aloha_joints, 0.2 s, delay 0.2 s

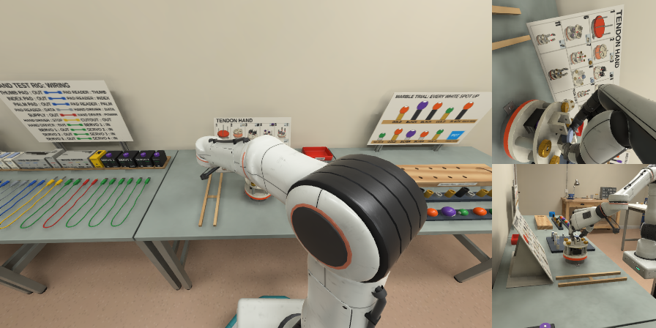R joints -34 9 107 -84 77 24, 592 107 132, 2 -72 -70, 100 2 0, 13, tips 21 41 177, 22 89 179, 9 62 95, -14 59 85, -30 57 77. Torso joints 358. Base. Camera 27 158 620, 78 1 -62, 1 -100 0
[-0.602, 0.152, 1.869, -1.471, 1.348, 0.421, 0.10, 0.021, 0.041, 0.177, 0.022, 0.089, 0.179, 0.009, 0.062, 0.095, -0.014, 0.059, 0.085, -0.030, 0.057, 0.077, 0.358, 0.000, 0.000, 0.000]

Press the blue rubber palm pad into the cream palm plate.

[-0.600, 0.163, 1.874, -1.474, 1.338, 0.439, 0.00, 0.022, 0.048, 0.176, 0.023, 0.083, 0.178, 0.009, 0.063, 0.095, -0.014, 0.059, 0.084, -0.030, 0.057, 0.077, 0.358, 0.000, 0.000, 0.000]
